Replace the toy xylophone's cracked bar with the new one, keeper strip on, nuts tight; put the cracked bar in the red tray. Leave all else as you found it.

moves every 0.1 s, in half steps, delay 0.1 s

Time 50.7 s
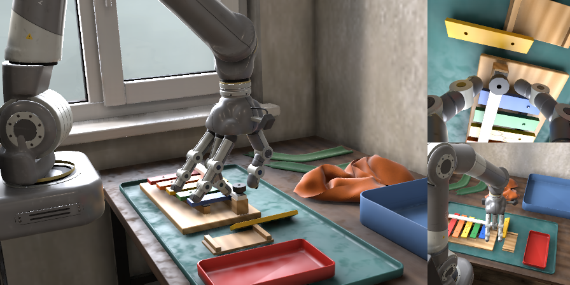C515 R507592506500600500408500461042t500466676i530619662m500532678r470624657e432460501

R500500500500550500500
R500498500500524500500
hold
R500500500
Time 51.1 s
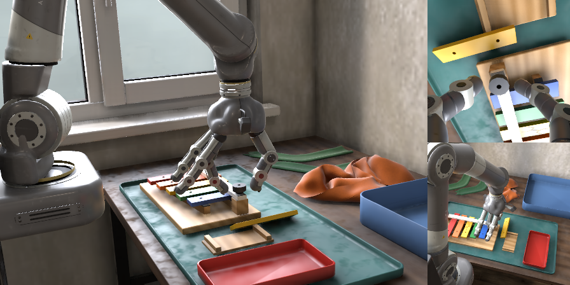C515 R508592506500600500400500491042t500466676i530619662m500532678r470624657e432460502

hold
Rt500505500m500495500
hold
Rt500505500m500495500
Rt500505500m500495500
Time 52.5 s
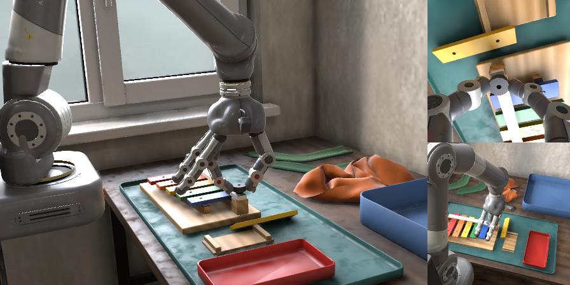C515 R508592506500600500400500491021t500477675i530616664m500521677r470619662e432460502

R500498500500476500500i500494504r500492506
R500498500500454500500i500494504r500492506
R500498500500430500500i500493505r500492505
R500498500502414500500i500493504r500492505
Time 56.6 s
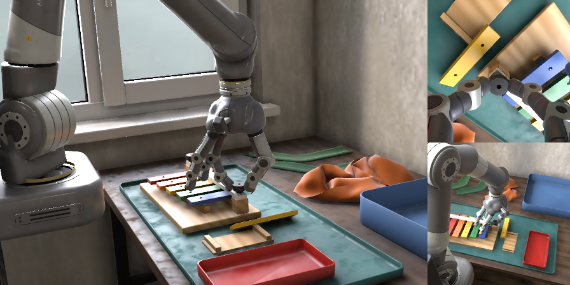C515 R508591506500600500409500542021t500477675i530595677m500521678r470595676e431460498

Rt500505499m500492498
Rt500499500m500501500
Rt500498500m500502500
Rt500497500m500503500
Rt500496500m500503500
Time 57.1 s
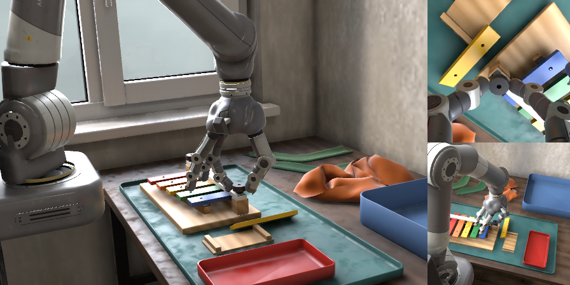C515 R508592506500600500409500542027t500474676i530595677m500524678r470595676e431460498

Rt500491500i500514492m500508500r500514493
Rt500493500i500522487r500520489
Ri500523486m500505500r500522486
Ri500516489r500516489
R500500500500502500500i500509492r500511491
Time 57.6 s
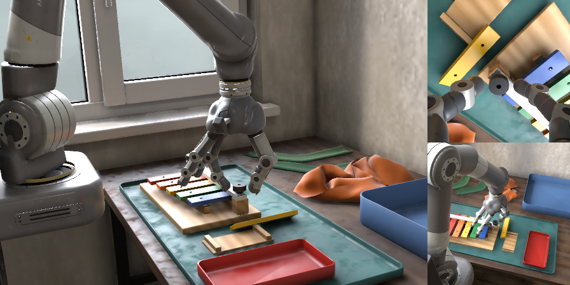C515 R508592506500600500409500542041t500467676i530617664m500531678r470615665e431460498

R500500500500520500500i500505495
R500500500500544500500i500503497r500502498
R498500500500568500500i500503497r500503497
R498500500500586500500i500503497r500503497
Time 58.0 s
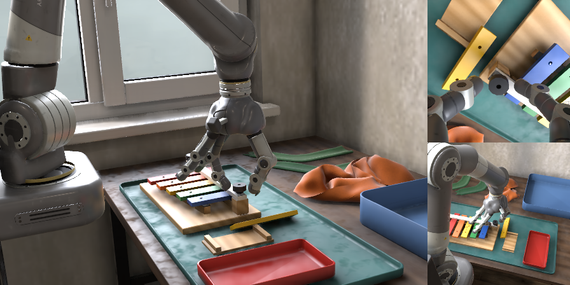C515 R508592506500600500422500562042t500467676i530620661m500531678r470620661e431460498

R500500500500592500500i500503497r500503497
R500498500500594500500i500503497r500503497
R500498500500596500500i500503497r500506494
R500500500500596500500i500503497
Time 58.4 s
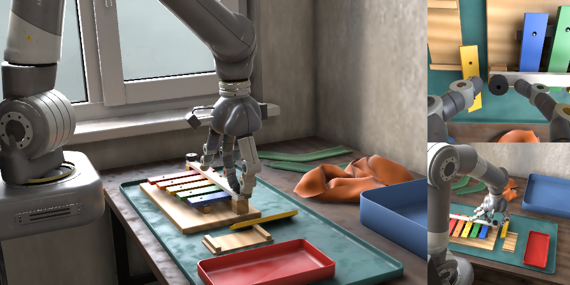C515 R508591506500600500482500598042t500467676i530617663m500531678r470618663e431460499

R500500500500594500500
R500500500500594500500i500505496
R500500500500594500500e502500494
R500500500500594500500
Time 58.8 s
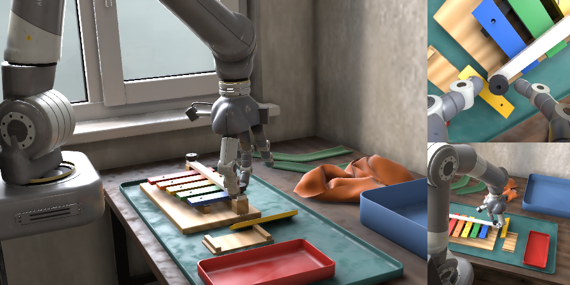C515 R508591506500600499552500585042t500467676i530617664m500531678r470619662e431460499

R500500498500596500500i500505496
R502500502500594500500i500505496
R502500502500594500500
R500500500502594500500
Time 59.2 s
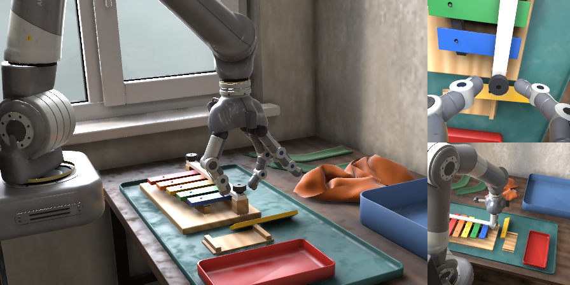C515 R508592506500600499596501529042t500467676i530623658m500531678r470619662e432460499

R500500500500594500500i500502498
R500500500500594500500
R500502500500594498500
R498500502500594498500
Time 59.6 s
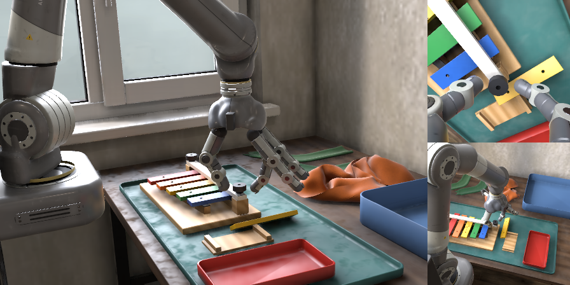C515 R508592506499600500591501458042t500467676i530623659m500531678r470619662e432460499

R498500502500596500500i500503497
R500500500500596500500
R500500498500594500500
R500500500500594500500
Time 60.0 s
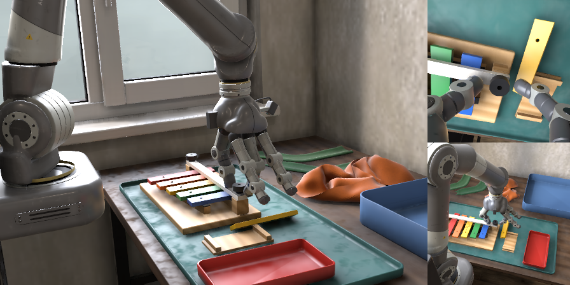C515 R507592506500600500539500408042t500467676i530623659m500531678r470619662e432460500

R500500500500594500500
R500500500500594500500
R500500500500594500500
R500500500500594500500
